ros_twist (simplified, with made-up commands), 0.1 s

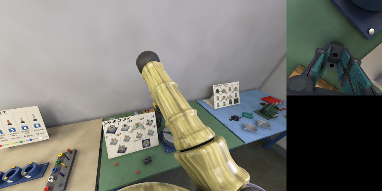R 672 -435 41, -1 1 -100, -31 95 1, 26. Base. Camera 132 -36 834, 76 -33 -57, -40 -92 0

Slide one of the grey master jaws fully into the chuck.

twist: {linear: {x: 0.001, y: -0.002, z: 0.054}, angular: {x: 0.01, y: 0.01, z: -0.04}}
gripper: {position: 0.000}
cmd_vel: {linear: {x: 0.000, y: 0.000}, angular: {z: 0.00}}
